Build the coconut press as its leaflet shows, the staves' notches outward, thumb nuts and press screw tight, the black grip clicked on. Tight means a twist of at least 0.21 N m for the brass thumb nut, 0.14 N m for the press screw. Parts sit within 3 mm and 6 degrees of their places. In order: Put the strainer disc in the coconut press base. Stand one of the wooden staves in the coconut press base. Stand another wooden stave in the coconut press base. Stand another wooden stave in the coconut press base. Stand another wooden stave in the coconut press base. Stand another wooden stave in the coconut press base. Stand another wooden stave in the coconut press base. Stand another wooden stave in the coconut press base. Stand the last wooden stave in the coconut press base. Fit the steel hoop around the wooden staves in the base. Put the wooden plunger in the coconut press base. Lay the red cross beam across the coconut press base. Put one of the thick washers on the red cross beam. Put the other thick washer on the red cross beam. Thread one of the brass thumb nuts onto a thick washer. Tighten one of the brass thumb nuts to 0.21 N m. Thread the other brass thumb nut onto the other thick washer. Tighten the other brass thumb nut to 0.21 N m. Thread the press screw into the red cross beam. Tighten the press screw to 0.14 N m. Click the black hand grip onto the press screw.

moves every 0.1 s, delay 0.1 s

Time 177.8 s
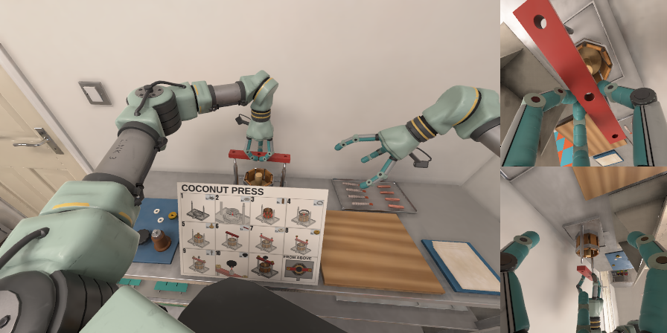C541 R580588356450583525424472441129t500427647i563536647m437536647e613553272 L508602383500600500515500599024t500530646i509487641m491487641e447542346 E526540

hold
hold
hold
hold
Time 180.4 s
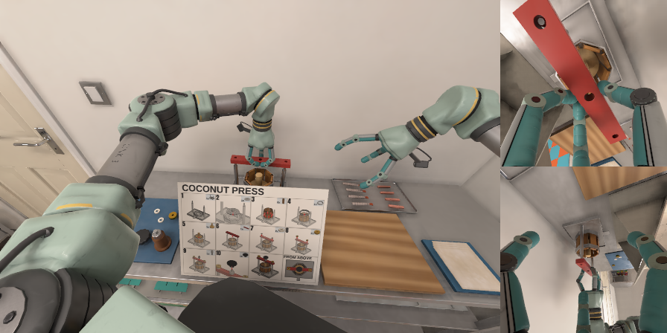C541 R580588357450583525424472441129t500427647i563536647m437536647e613553272 L509609384500600506514494599024t500530647i509487641m491487641e446547347 E526540

L499504499
L500504498i495512495m505514494
L500506498
L500509499
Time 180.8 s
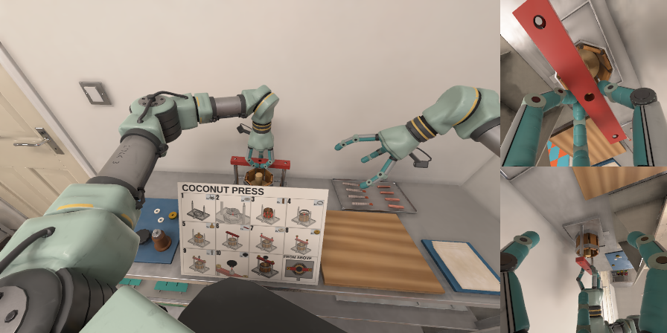C540 R580588357450583525424472441129t500427647i563536647m437536647e613553273 L509610384501600506514494599024t500530647i509488641m492488641e446547347 E526540

L500498499500500500500
hold
hold
hold
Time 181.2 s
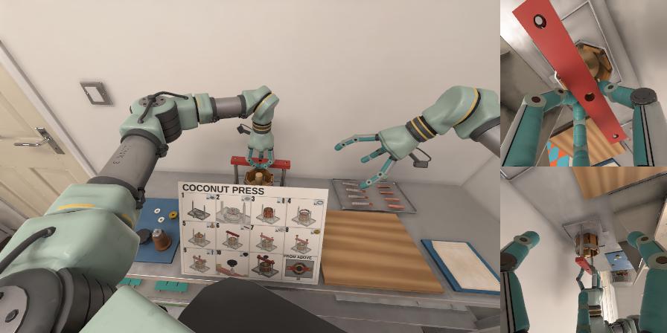C540 R580588357450583525424472441129t500427647i563536647m437536647e613553273 L509610384501600506513494599024t500530647i509488641m492488641e446547347 E526540

hold
Lm503514495
hold
L499498497
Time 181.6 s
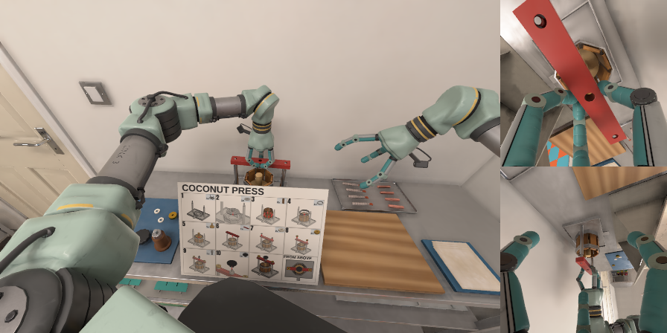C541 R580588357450583525424472441129t500427647i563536647m437536647e613553272 L509610384501600506514494599024t500530647i508488641m492488641e446547347 E526540

L498498497
L498498496
L497499496
L498500497
L499502497
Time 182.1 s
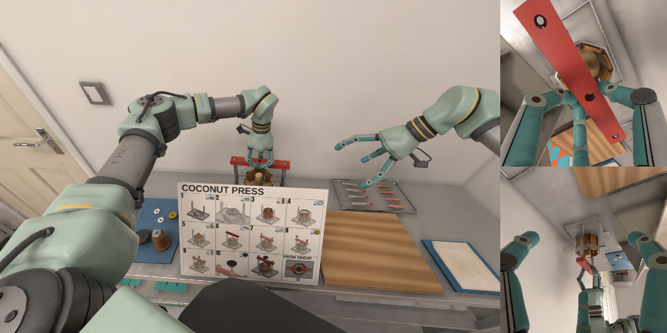C541 R580588357450583525424472441129t500427647i563536647m437536647e613553272 L509610383501600506514494599023t500530647i508488641m492488641e445547347 E526540

L500502498
L500503498t500478491i497512496m503514495
L500503498
L500503498
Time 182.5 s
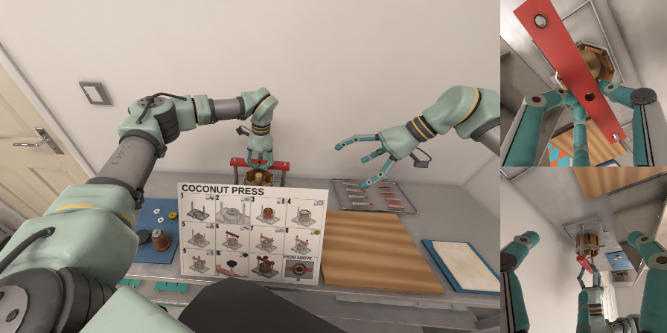C541 R580588357450583525424472441129t500427647i563536647m437536647e613553272 L509612383501600506514494599023t500530647i508488641m492488641e445548347 E526540

L500503499
L500503499
hold
hold
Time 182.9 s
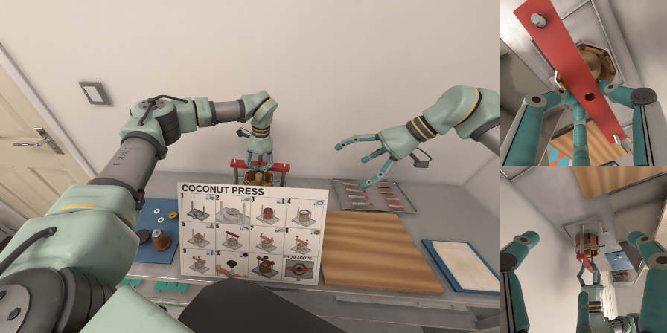C541 R580588357450583525424472441129t500427647i563536647m437536647e613553272 L509614383501600506514494599023t500530647i508488641m492488641e445549347 E526540

hold
L499499498t500483493i496510495m503513495
Lt500486496i501508499m498510499
Lt500505503i519497508m483495508
Lt500531505i540482511m460483512
Lt500544501i553473505m447473505
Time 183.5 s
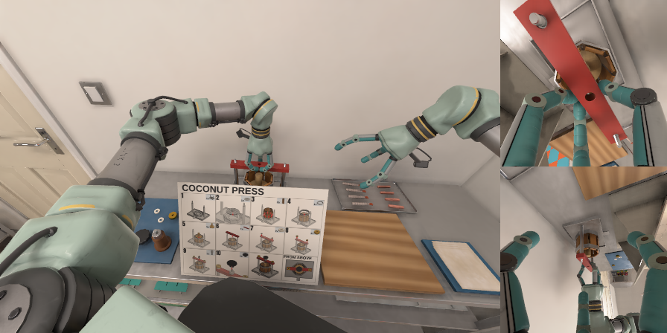C540 R580588357450583525424472441129t500427647i563536647m437536647e613553272 L508614383501600506514494599052t500540651i526483649m475483650e445550347 E526540

Lt500540496i543477498m456478498
L500499499t500522495i527486495m473486494
Lt500507498i513494496
Lt500502499
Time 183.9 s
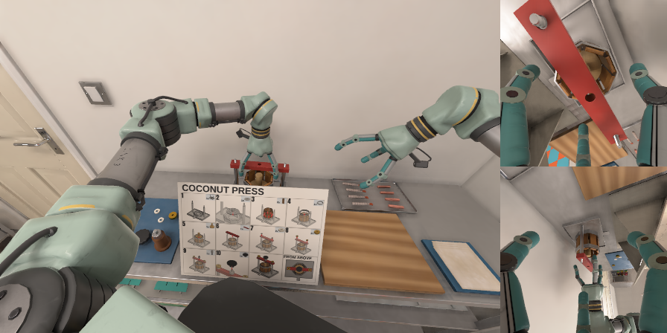C541 R580588357450583525424472441129t500427647i563536647m437536647e613553272 L508614383501600506513494599142t500580647i568460648m432461648e445550347 E526540

Lt500502499
L500495498t500495500i496502500m503502500
L500483498t500486500i490506500m510506500
L498469496t500488500i490506500
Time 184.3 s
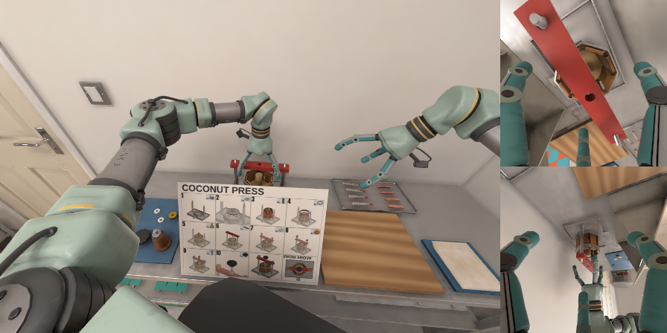C541 R580588357450583525424472441129t500427647i563536647m437536647e613553272 L508613383501600506513494599140t500577647i568461647m432461647e445549347 E526540

L487456492t500492499i491505499m508505499
L472455488499499500500t500496499i491505499m509505499
L454465483t500496500i490506500m509505500
L441479480498499500500t500495500i489506500m510506500
